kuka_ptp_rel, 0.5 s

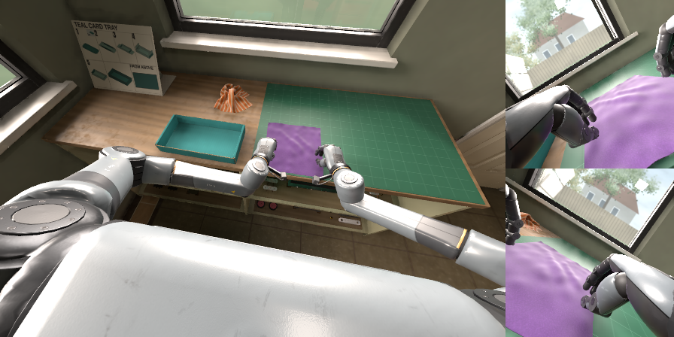R joints 21 67 -67 108 -39 -40 120, 547 -190 835, 46 16 -87, 88 1 47, 10, tips 17 33 123, 25 60 125, 6 59 125, -14 61 121. L joints 42 41 -88 103 -27 -66 115, 542 3 836, 46 -15 -87, -88 -1 -47, 9, tips 17 -34 124, 25 -59 124, 6 -60 124, -14 -60 121. Torso joints 679. Base. Head 10 60. Camera 115 11 1417, 49 9 -87, 17 -98 0

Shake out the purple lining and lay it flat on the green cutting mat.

R: PTP_REL {A1 -0.46, A2 -0.85, A3 -0.81, A4 -1.29, A5 -2.45, A6 -0.28, A7 1.87}
R: GRIP(9.7)
L: PTP_REL {A1 -0.88, A2 -0.53, A3 -0.60, A4 -1.13, A5 -1.44, A6 0.20, A7 1.04}
L: GRIP(9.4)
SET_torso({t1 0.9})
